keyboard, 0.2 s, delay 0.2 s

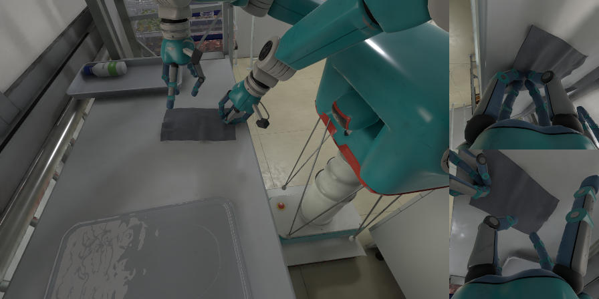R -107 310 457, -1 99 -15, -98 2 20, 31, tips 0 -23 124, 94 0 110, 0 22 123, -90 0 114. L -1 393 445, -51 85 13, -32 -5 -94, 9, tips 0 11 123, 10 0 123, 0 -11 123, -10 0 123. Camera 1328, -1 77 64, 100 2 0

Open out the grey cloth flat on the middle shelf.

L> d13 r25 s16 k1 l2 z21 thumb 0 13 0 index 10 0 -3 middle 0 -13 0 ring -13 0 0
